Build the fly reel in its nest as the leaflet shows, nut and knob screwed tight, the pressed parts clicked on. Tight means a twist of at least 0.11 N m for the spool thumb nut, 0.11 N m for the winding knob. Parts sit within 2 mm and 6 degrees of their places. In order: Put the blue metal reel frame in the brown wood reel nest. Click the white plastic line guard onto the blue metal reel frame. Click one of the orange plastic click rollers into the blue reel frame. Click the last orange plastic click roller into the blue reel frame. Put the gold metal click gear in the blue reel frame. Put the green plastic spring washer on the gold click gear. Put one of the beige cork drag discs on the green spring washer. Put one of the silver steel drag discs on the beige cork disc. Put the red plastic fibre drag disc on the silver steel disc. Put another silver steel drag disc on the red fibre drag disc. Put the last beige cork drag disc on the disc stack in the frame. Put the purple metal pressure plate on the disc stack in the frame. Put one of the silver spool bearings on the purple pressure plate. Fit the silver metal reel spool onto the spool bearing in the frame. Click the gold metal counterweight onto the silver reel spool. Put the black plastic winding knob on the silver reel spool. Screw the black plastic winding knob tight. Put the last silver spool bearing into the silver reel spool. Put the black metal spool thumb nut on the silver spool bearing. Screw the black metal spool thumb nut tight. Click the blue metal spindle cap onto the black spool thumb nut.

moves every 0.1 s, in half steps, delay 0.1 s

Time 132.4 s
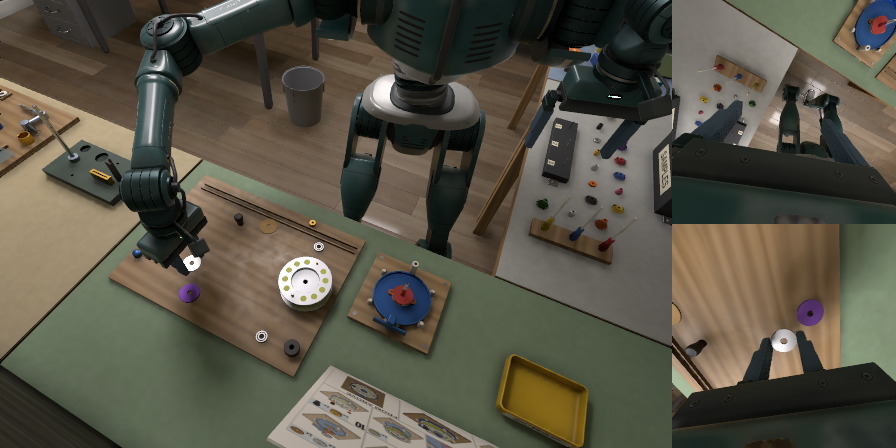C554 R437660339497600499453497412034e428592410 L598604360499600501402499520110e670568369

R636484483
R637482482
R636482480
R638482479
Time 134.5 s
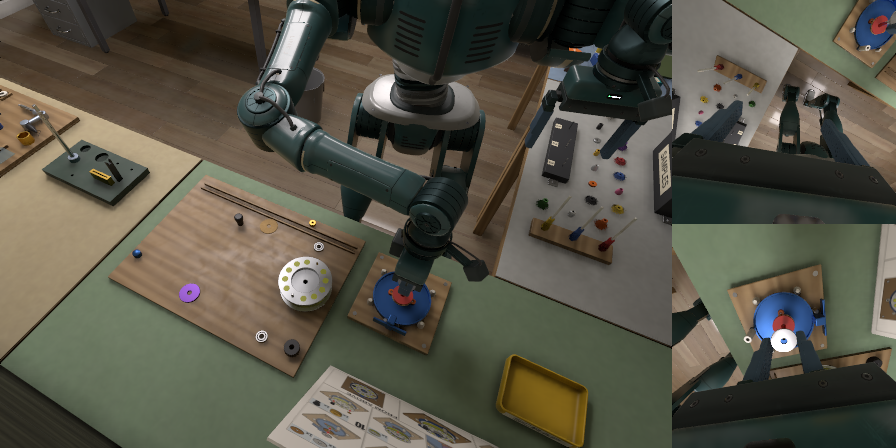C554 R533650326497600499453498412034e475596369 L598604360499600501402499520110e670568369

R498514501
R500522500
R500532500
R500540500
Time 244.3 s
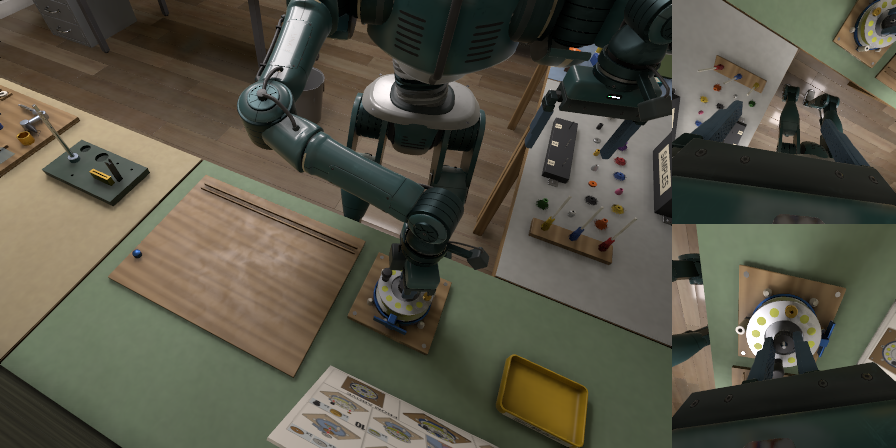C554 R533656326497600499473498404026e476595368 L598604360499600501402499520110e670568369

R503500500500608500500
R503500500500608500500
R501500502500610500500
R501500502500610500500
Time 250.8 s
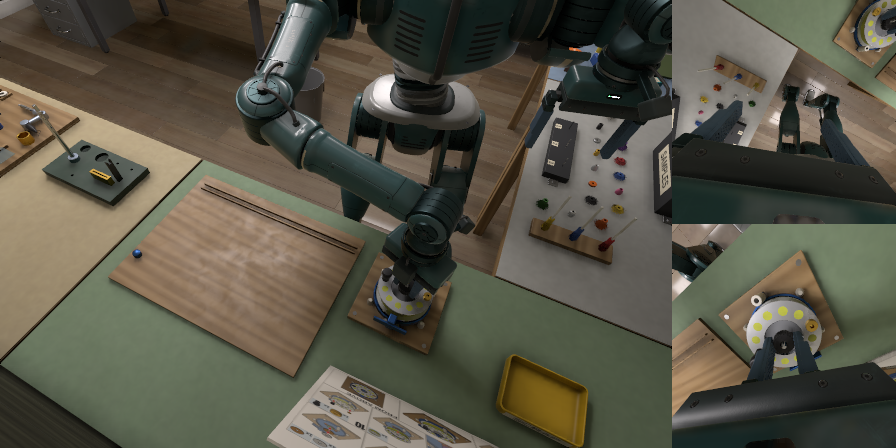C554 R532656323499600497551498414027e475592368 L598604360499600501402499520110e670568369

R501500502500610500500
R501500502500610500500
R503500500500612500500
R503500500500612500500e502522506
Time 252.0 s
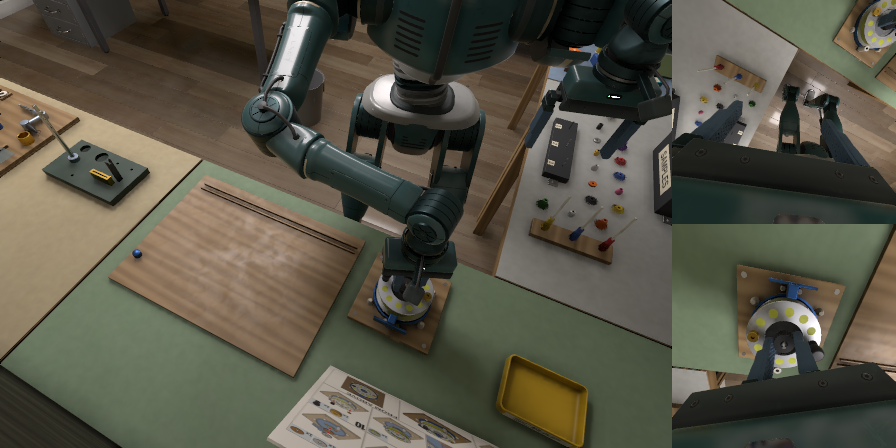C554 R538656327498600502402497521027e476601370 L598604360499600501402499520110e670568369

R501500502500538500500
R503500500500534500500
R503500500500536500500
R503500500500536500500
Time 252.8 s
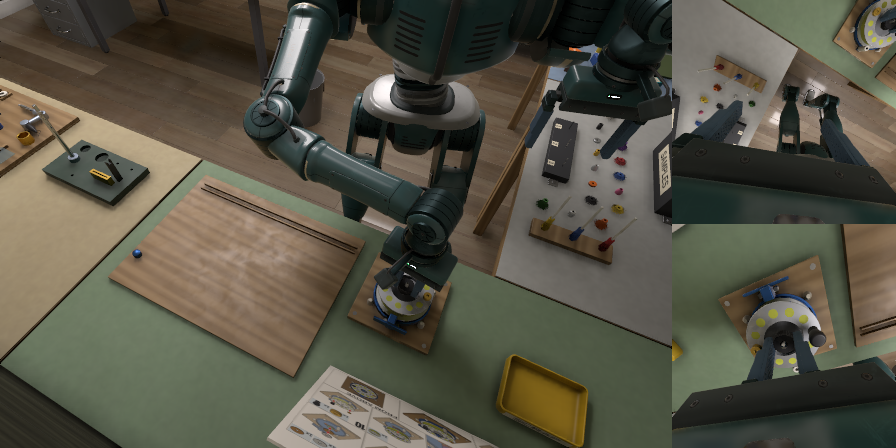C554 R539656326499600503420498560027e477602370 L598604360499600501402499520110e670568369

R503500500500512500500
R500500500500496500500
hold
hold
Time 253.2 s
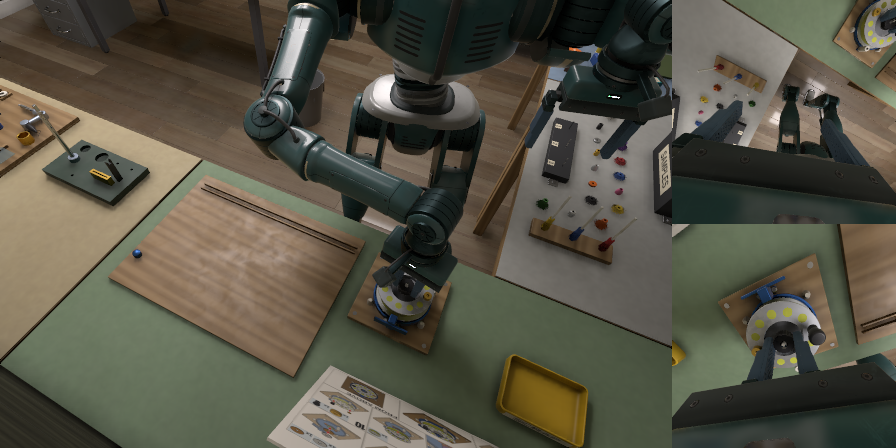C554 R539656326499600503420498561027e477602370 L598604360499600501402499520110e670568369

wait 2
R499500498500502500500
R497500497
R497500497500502500500
hold
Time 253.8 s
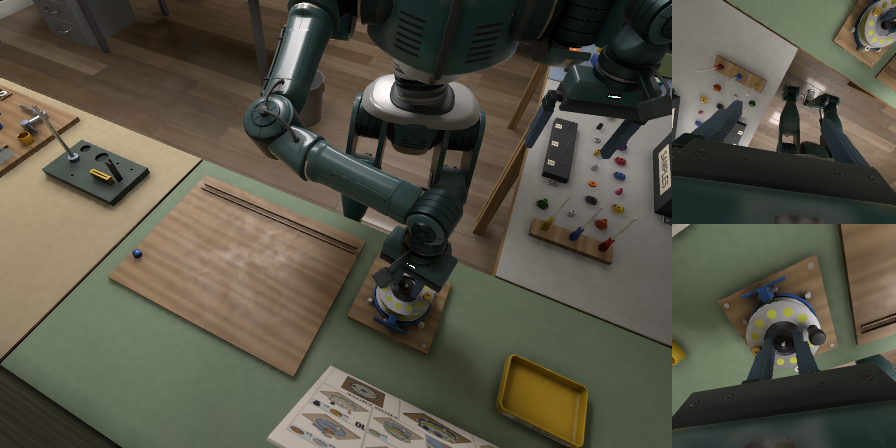C554 R539656326499600503421498561027e477602370 L598604360499600501402499520110e670568369

R497500500
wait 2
R500500500500500500515
R500500500500502500506
hold
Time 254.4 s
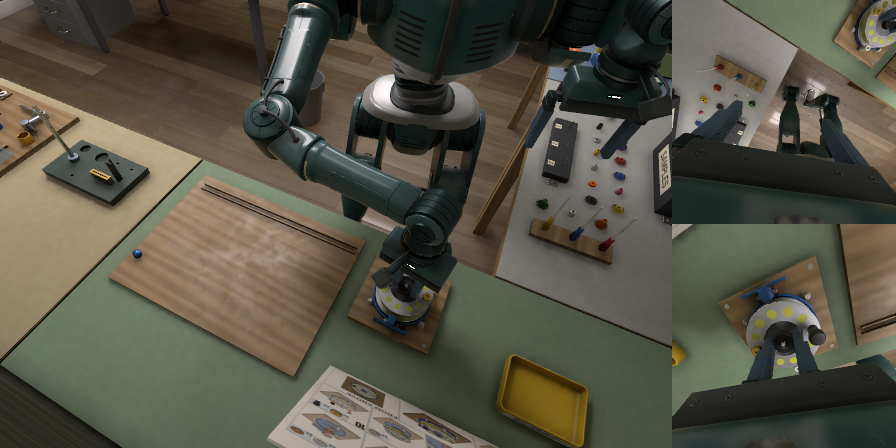C554 R538656326499600503421498561034e477602370 L598604360499600501402499520110e670568369

R500500500500500500500
R500496500
R500474500
R496450501
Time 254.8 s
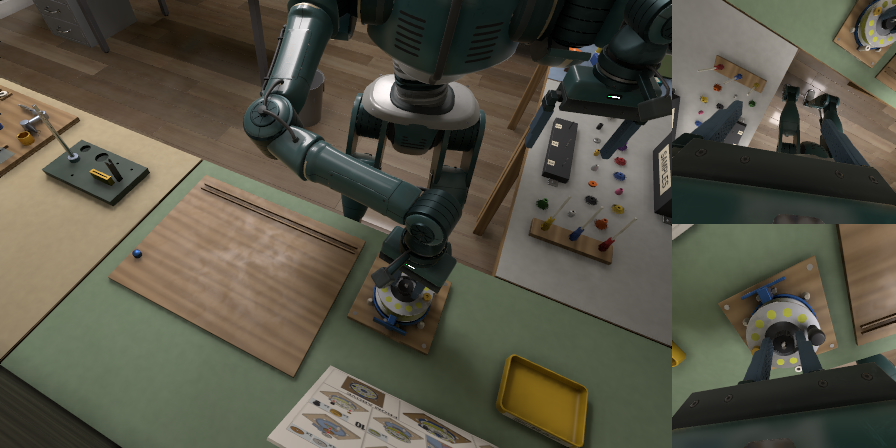C554 R538655326499600503421498562033e476601370 L598604360499600501402499520110e670568369

R477438504
R450442509
R414466514
R388494520
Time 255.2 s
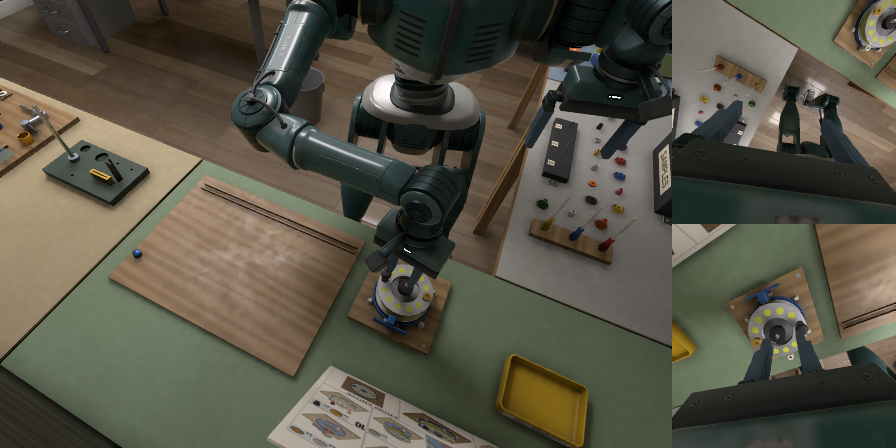C554 R531643327499600502421498562033e466597372 L598604360499600501402499520110e670568369

R375510524
R368514524
R365516524
R366516526
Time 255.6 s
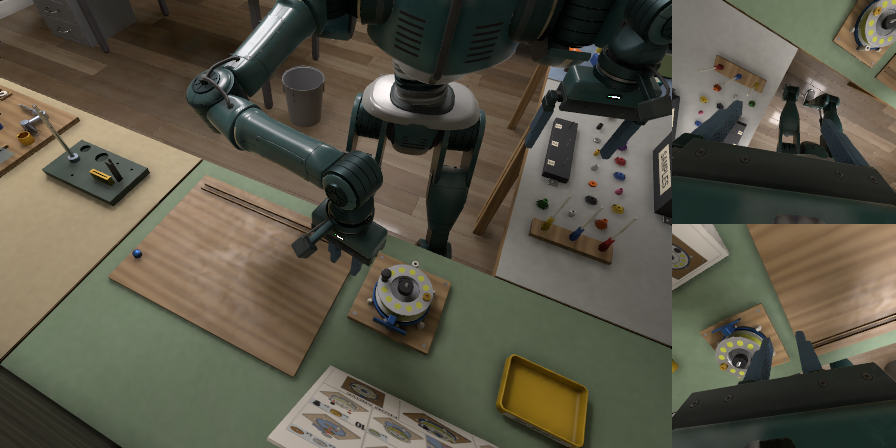C554 R503645332499600502421498562033e446597386 L598604360499600501402499520110e670568369

R368516524
R365516524
R366516523
R365516521
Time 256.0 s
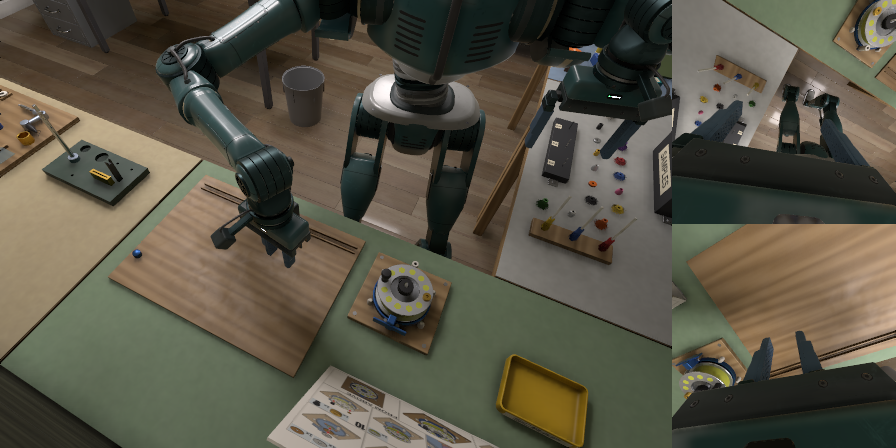C554 R473648337500600503421498562033e432595403 L598604360499600501402499520110e670568369

R369518523
R369516523
R368516522
R367516520
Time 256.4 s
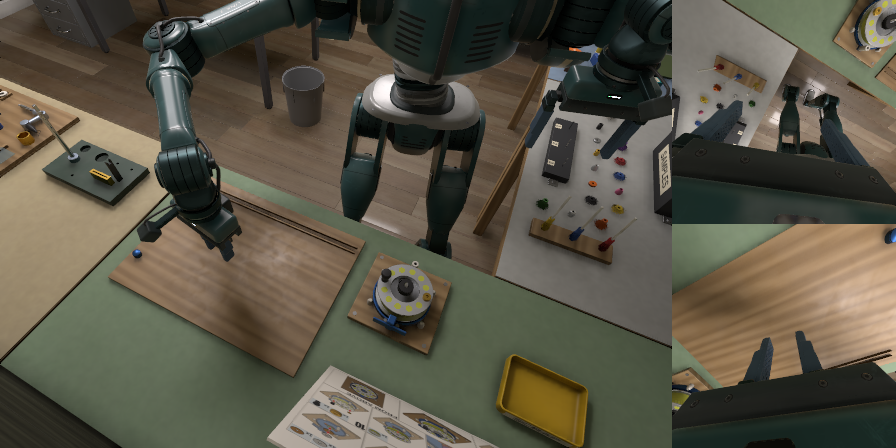C554 R445652342500600503421498562033e426592415 L598604360499600501402499520110e670568369

R368516522
R371516522
R385516520
R399520518
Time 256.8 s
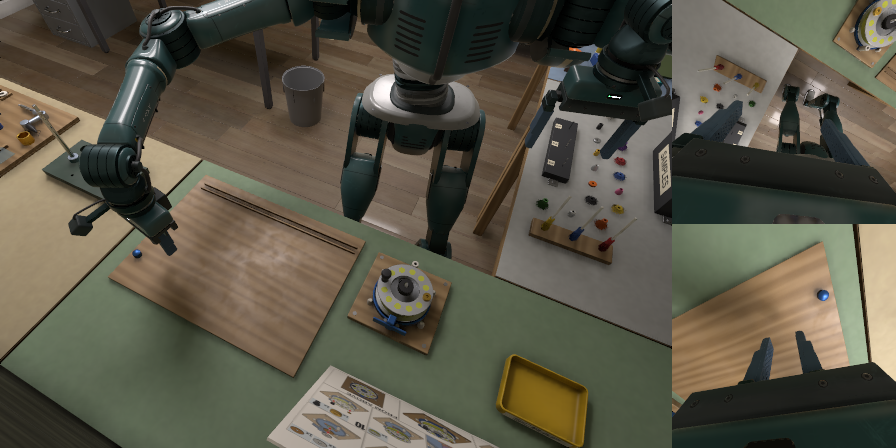C554 R416655347500600503421498562033e425591418 L598604360499600501402499520110e670568369

R428522512
R460520506
R483512502
hold
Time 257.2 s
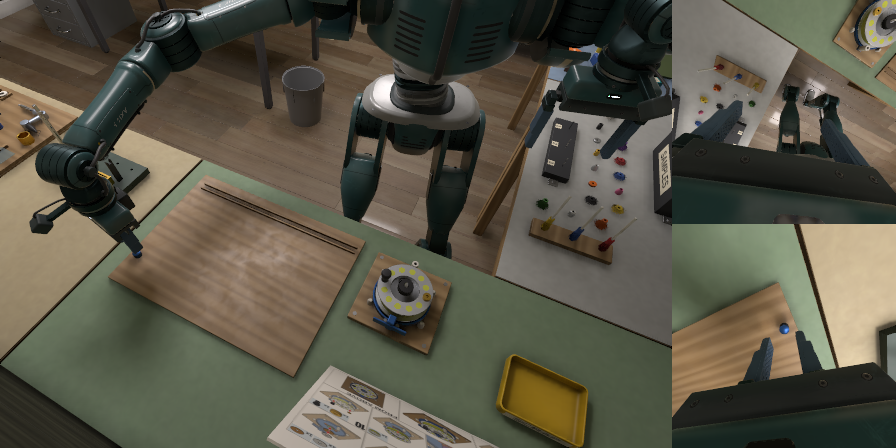C554 R403660349500600503421498562033e425592417 L598604360499600501402499520110e670568369

hold
hold
R503520497500500500493
R505538496
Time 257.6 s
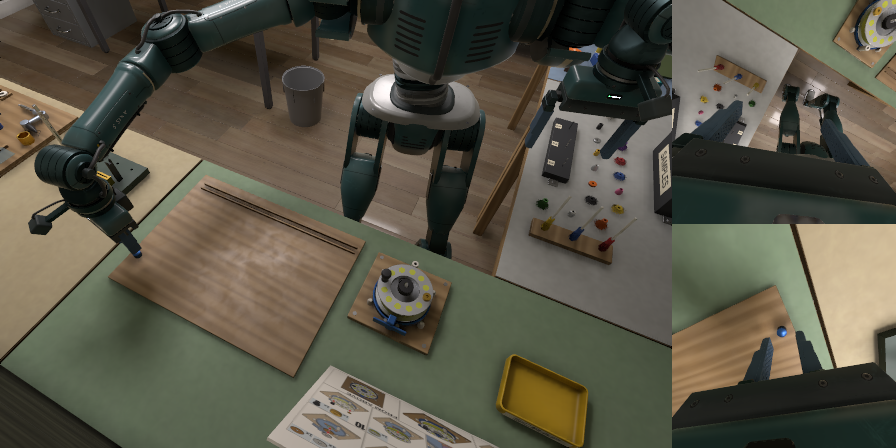C554 R403660349499600503421498562031e426593416 L598604360499600501402499520110e670568369

R505540496
R502532499
R500518500
hold
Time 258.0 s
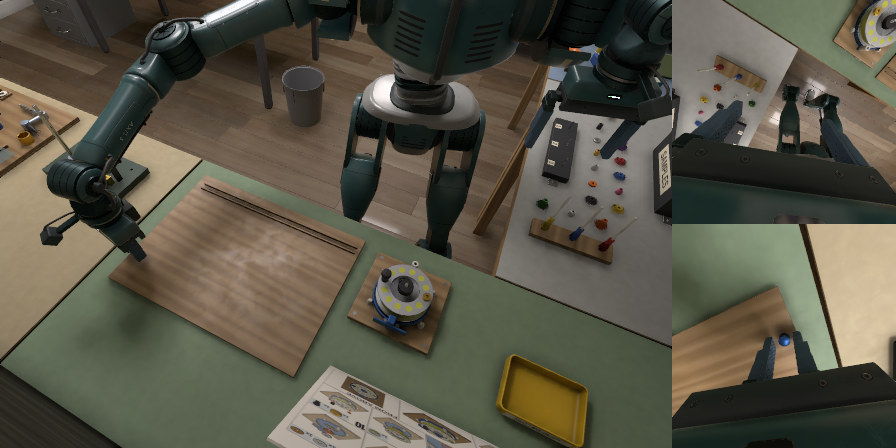C554 R403668349500600503421498562026e427596415 L598604360499600501402499520110e670568369

hold
hold
R500500500500500500481
hold
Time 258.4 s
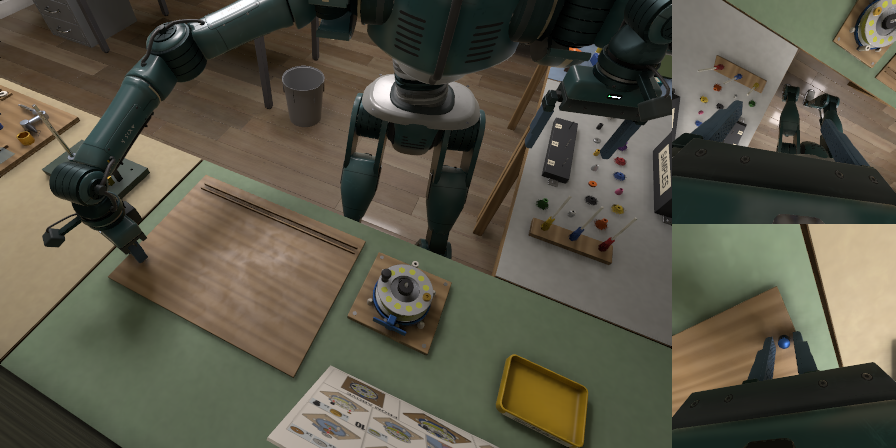C554 R403668349500600503421498562020e427596415 L598604360499600501402499520110e670568369

hold
hold
R511490498
R530470495
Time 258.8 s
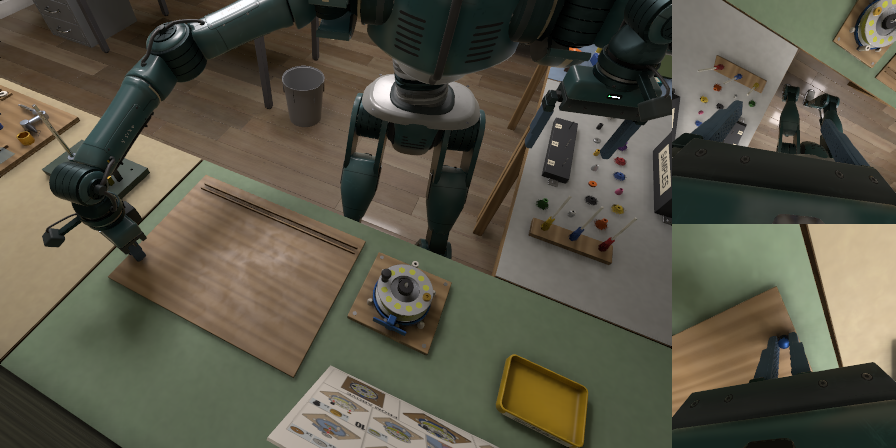C554 R404667349500600503421498562015e427595415 L598604360499600501402499520110e670568369

R560458490
R593462485
R618470480
R629478478
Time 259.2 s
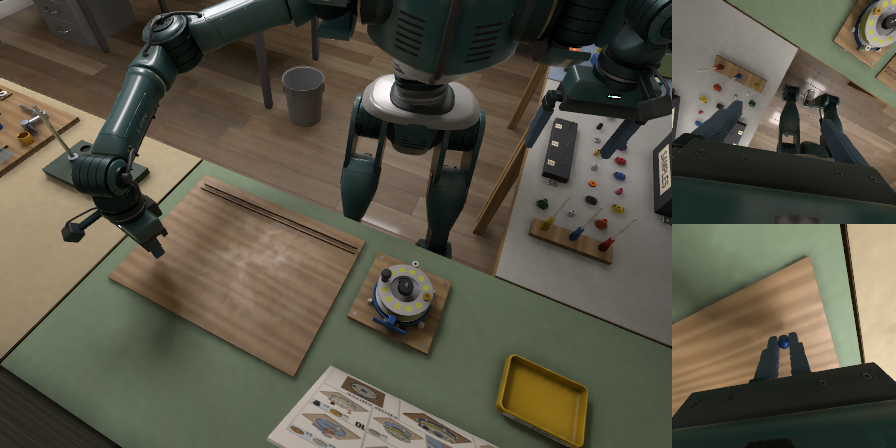C554 R423659345499600503421498562015e425593418 L598604360499600501402499520110e670568369

R634482477e509502474
R635482476e514504464
R635480476e520508453
R635482476
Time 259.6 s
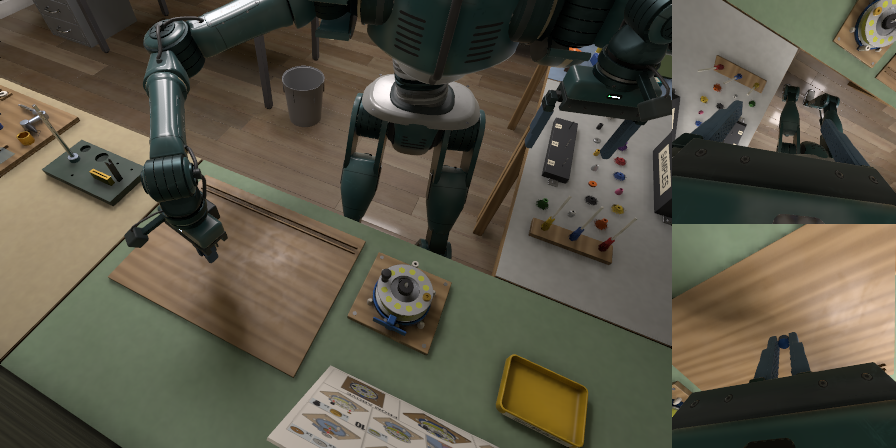C554 R452655340499600503421498562015e428594410 L598604360500600501402499520110e670568369

R634482477
R635482476
R635482476
R637484474
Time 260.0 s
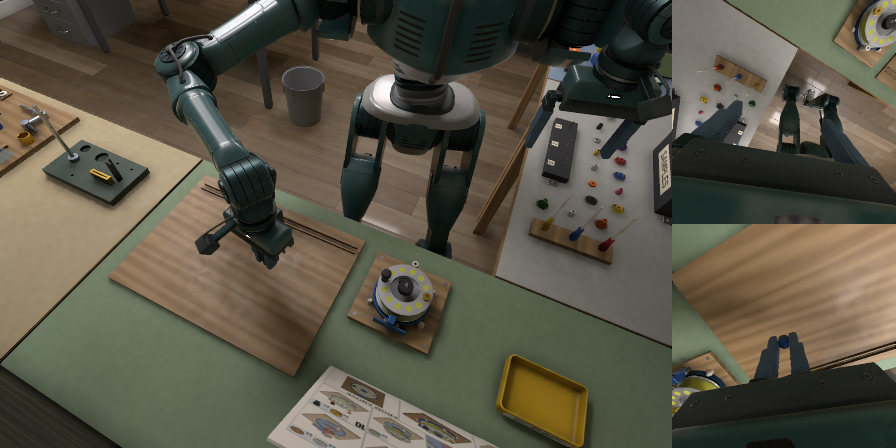C554 R481651335499600503421497562015e437598396 L598604360500600501402499520110e670568369

R634482474
R632482476
R636482477
R634484477
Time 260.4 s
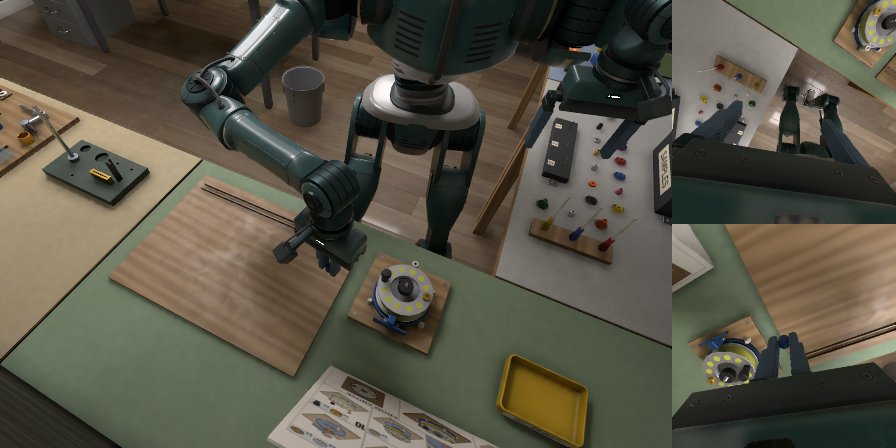C554 R511648330499600503421497562015e454599380 L598604360500600501402499520110e670568369

R625490479
R615496480
R590508485
R556518491
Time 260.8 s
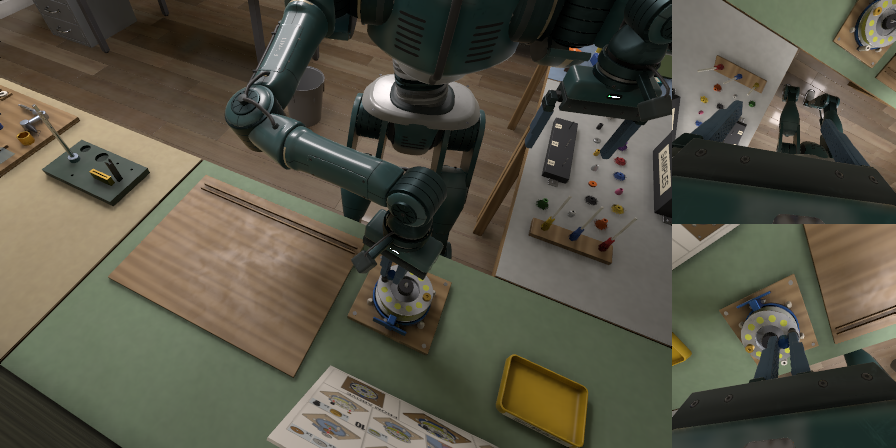C554 R535647326499600503421497562015e474599370 L598604360500600501402499520110e670568369

R526518496
hold
hold
R500500500
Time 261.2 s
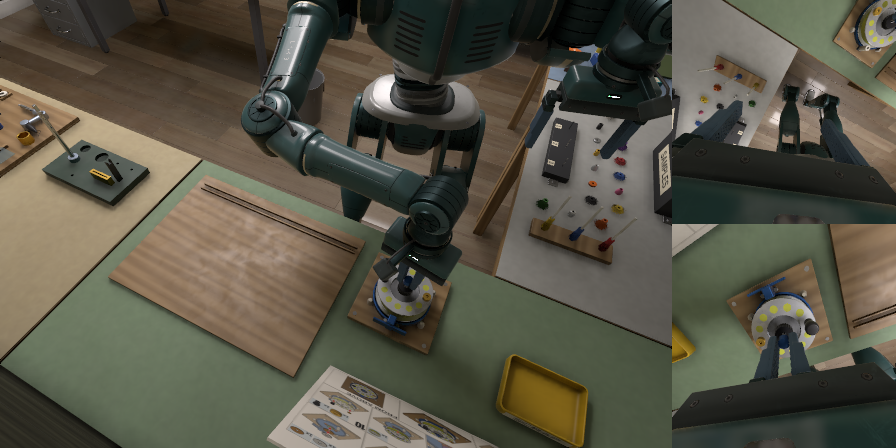C554 R538649325500600503421498562015e476600370 L598604360499600501402499520110e670568369

hold
R500502500
R500504500
R500506500
R500510500
R500512500
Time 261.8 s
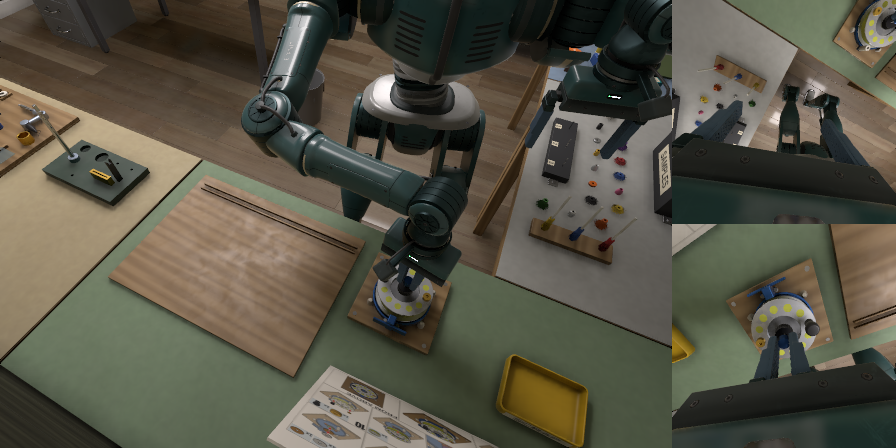C554 R538650325500600503421498562015e476601370 L598604360499600501402499520110e670568369

R500510500
R500510500
R500510500
R500510500
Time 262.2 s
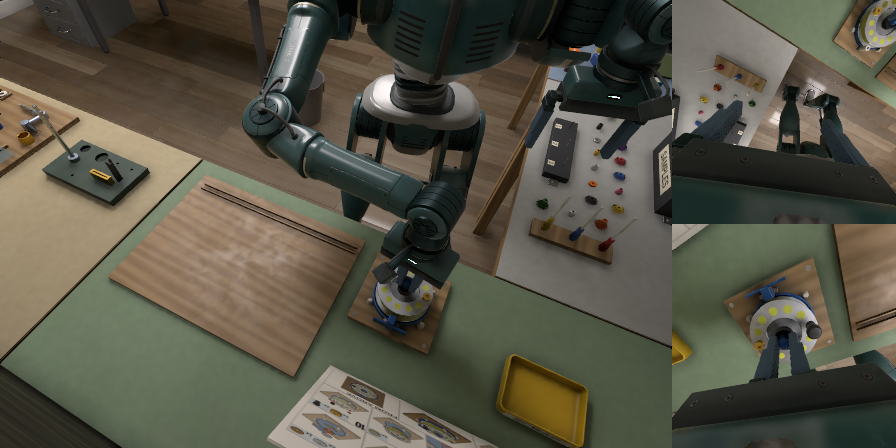C554 R538652325500600503421498562015e477601370 L598604360499600501402499520110e670568369

R500516500
R500518500
hold
R500502497
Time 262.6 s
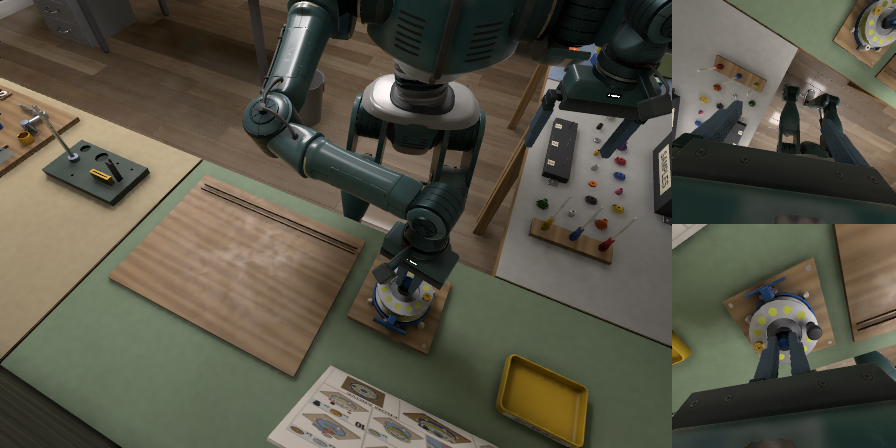C554 R538653326500600503421498562015e477602370 L598604361499600501402499520110e670568369

R500502500
hold
hold
hold
hold
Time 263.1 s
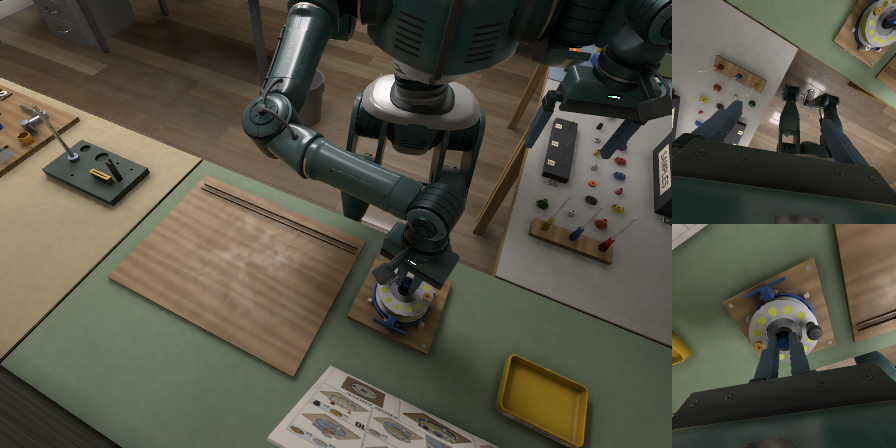C554 R538653325500600503421498562015e477602370 L598604360499600501402499520110e670568369

R500502500500500500514
R501502502500500500512
hold
hold
R500498500
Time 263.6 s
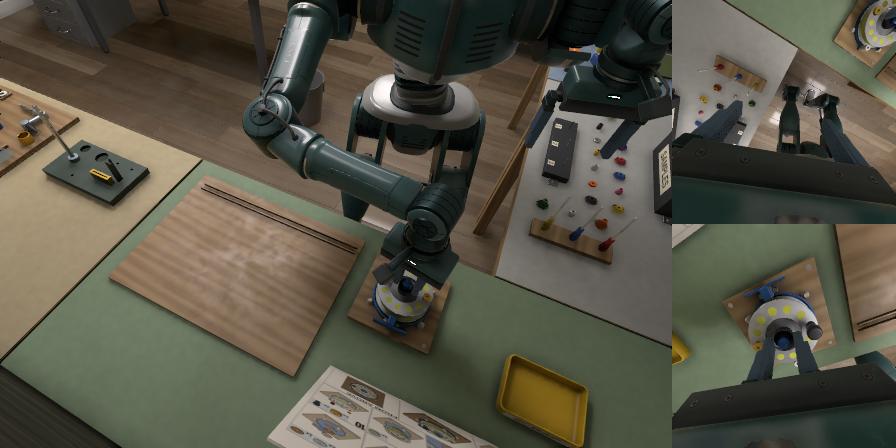C554 R538653326499600503421498562027e477602370 L598604360499600501402499520110e670568369

R500480500
R500452500
R502432506
R507424515
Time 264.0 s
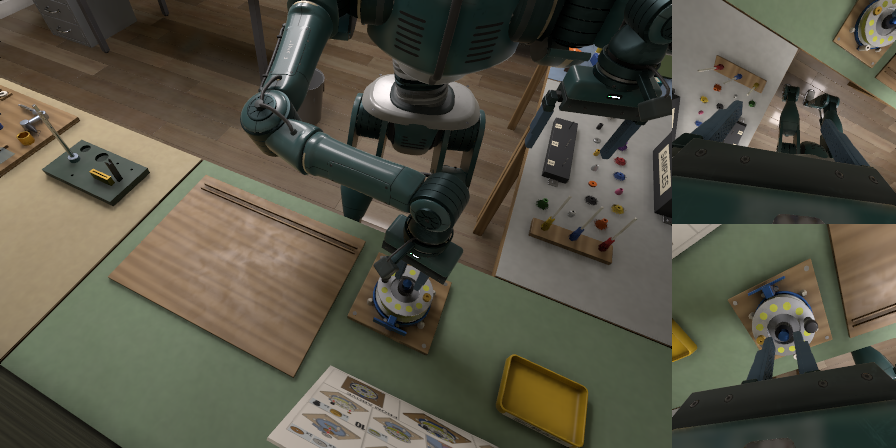C554 R539644326500600503421498562027e476598369 L598604360499600501402499520110e670568369

R515424529e494454490
R524432546e488436489
R521446545e492444491
R516462537e498460494
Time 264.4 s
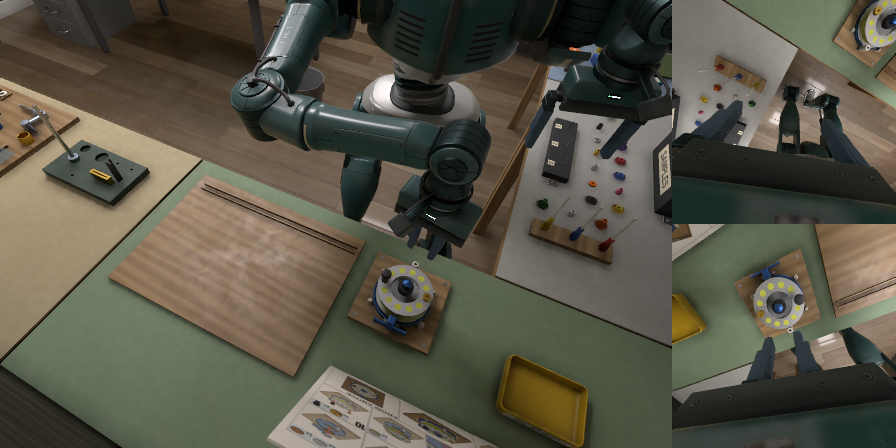C554 R543629334499600502421498562027e474587367 L598604360499600501402499520110e670568369

R510480521e502476496
R504492507
hold
hold
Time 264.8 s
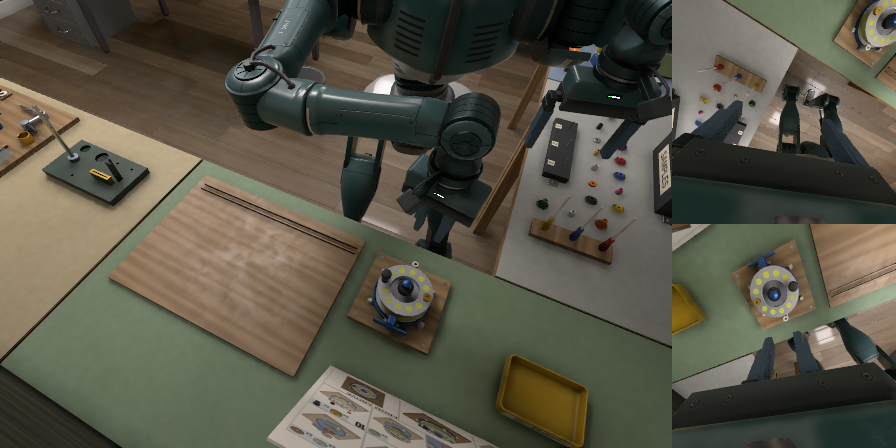C554 R544627337499600503421498562027e474584367 L598604360499600501402499520110e670568369

hold
hold
hold
hold
